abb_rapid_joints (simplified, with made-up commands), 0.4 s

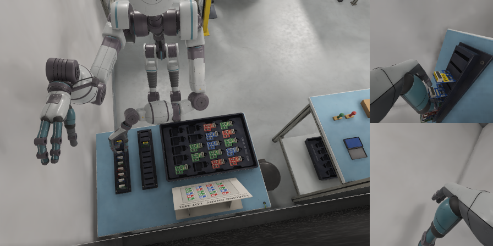R joints 106 13 -13 77 13 -71 10, 930 -233 903, 81 0 -59, 59 -1 81, 119, tips 21 -14 152, 30 130 154, 6 130 154. L joints 65 8 -72 96 11 -58 -17, 684 -269 90, 72 9 -69, -11 99 1, 26, tips 22 -26 153, 22 -90 154, 8 -54 93. Torso joints 509. Base. Camera 1155 101 1582, -40 3 -92, 5 100 2
T_ROB_R: MoveAbsJ [106.4,13.5,-12.8,77.3,13.0,-71.1,10.1], v10, fine, tool0;
T_ROB_R: g_MoveTo 119.0;
T_ROB_R: Set_thumb [21.3,-13.6,151.9];
T_ROB_R: Set_index [29.9,129.6,153.6];
T_ROB_R: Set_middle [5.8,130.3,154.5];
T_ROB_L: MoveAbsJ [65.0,8.3,-72.1,96.4,11.2,-57.6,-16.7], v10, fine, tool0;
T_ROB_L: g_MoveTo 25.8;
T_ROB_L: Set_thumb [21.7,-26.0,153.2];
T_ROB_L: Set_index [22.2,-90.4,154.4];
T_ROB_L: Set_middle [8.4,-54.1,92.9];
Set_torso [509.4];
Set_base [0.0,0.0,0.0];

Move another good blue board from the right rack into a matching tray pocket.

T_ROB_R: Set_thumb [21.2,-13.5,151.9];
T_ROB_R: Set_index [30.0,129.5,153.6];
T_ROB_R: Set_middle [5.7,130.2,154.5];
T_ROB_L: MoveAbsJ [65.0,8.1,-72.1,96.1,11.2,-57.4,-16.7], v10, fine, tool0;
T_ROB_L: g_MoveTo 17.4;
T_ROB_L: Set_thumb [20.8,-32.4,153.2];
T_ROB_L: Set_index [22.3,-84.7,154.5];
T_ROB_L: Set_middle [8.3,-54.2,93.1];
